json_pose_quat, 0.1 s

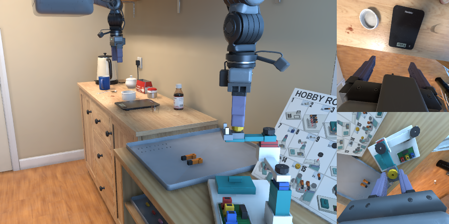R 308 -615 236, 1 0 -100, -64 -77 0, 34. L 319 473 283, 0 0 -100, 0 -100 0, 94. Base. Camera -132 -1178 441, 40 88 -26, 91 -42 0
{"right": {"position": [0.308, -0.615, 0.236], "rotation": [0.000, -0.940, 0.341, -0.004], "gripper": 0.034}, "left": {"position": [0.319, 0.473, 0.283], "rotation": [0.000, 1.000, 0.000, 0.000], "gripper": 0.094}, "base": [0.000, 0.000, 0.000]}

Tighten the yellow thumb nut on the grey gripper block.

{"right": {"position": [0.308, -0.615, 0.227], "rotation": [0.001, -0.991, 0.134, -0.004], "gripper": 0.000}}
